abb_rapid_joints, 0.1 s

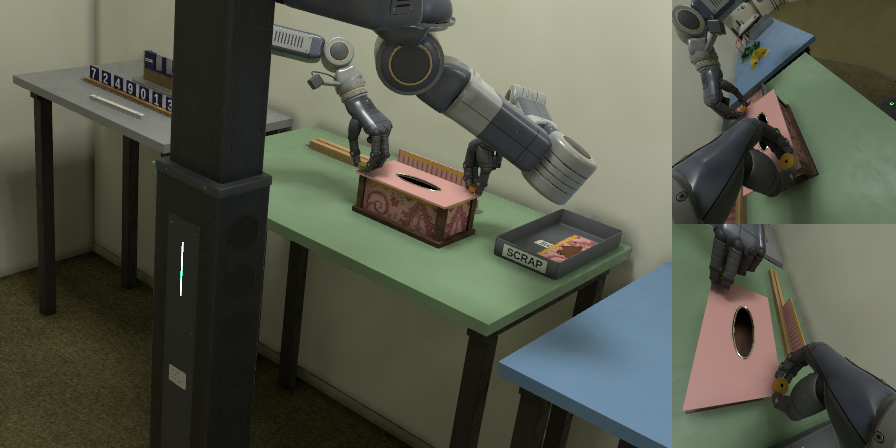R joints 48 60 -88 89 72 -56 -19, 509 -107 111, -1 0 -100, 55 83 0, 18, tips 15 30 124, 24 63 125, 7 64 125, -10 42 56, -22 42 51. L joints 56 71 -102 100 96 -55 -50, 405 113 111, 0 0 -100, -7 100 0, 18, tips 15 -30 124, 24 -64 126, 6 -64 124, -10 -43 56, -22 -42 51. Torso joints 630. Base. Camera -1059 -1070 764, 70 60 -39, 68 -73 10
T_ROB_R: MoveAbsJ [47.9,60.3,-87.6,89.1,72.0,-56.4,-19.5], vmax, fine, tool0;
T_ROB_R: g_MoveTo 18.1;
T_ROB_R: Set_thumb [15.1,30.1,123.8];
T_ROB_R: Set_index [24.0,62.9,125.3];
T_ROB_R: Set_middle [6.5,63.5,124.7];
T_ROB_R: Set_ring [-10.3,42.0,56.4];
T_ROB_R: Set_little [-21.7,42.0,51.0];
T_ROB_L: MoveAbsJ [56.3,70.7,-102.3,99.7,96.3,-54.9,-49.7], vmax, fine, tool0;
T_ROB_L: g_MoveTo 18.5;
T_ROB_L: Set_thumb [15.1,-30.2,123.8];
T_ROB_L: Set_index [24.1,-63.8,125.5];
T_ROB_L: Set_middle [6.4,-63.6,124.3];
T_ROB_L: Set_ring [-10.0,-43.2,55.7];
T_ROB_L: Set_little [-21.8,-41.8,50.9];
Set_torso [630.0];
Set_base [0.0,0.0,0.0];

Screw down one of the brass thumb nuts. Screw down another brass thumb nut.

T_ROB_R: MoveAbsJ [49.0,56.9,-89.6,96.8,49.2,-58.0,13.7], vmax, fine, tool0;
T_ROB_R: g_MoveTo 3.1;
T_ROB_R: Set_thumb [17.1,44.2,119.8];
T_ROB_R: Set_index [22.3,54.5,122.6];
T_ROB_R: Set_middle [6.4,56.8,122.1];
T_ROB_R: Set_ring [-10.3,43.0,55.4];
T_ROB_R: Set_little [-21.0,41.7,51.1];
T_ROB_L: MoveAbsJ [49.1,70.5,-98.7,90.5,105.6,-67.8,-72.9], vmax, fine, tool0;
T_ROB_L: g_MoveTo 3.9;
T_ROB_L: Set_thumb [16.2,-41.3,119.9];
T_ROB_L: Set_index [22.7,-56.5,122.5];
T_ROB_L: Set_middle [6.3,-58.5,122.4];
T_ROB_L: Set_ring [-10.2,-43.7,55.4];
T_ROB_L: Set_little [-21.1,-40.9,51.7];
Set_torso [631.3];
Set_base [0.1,0.2,0.0];
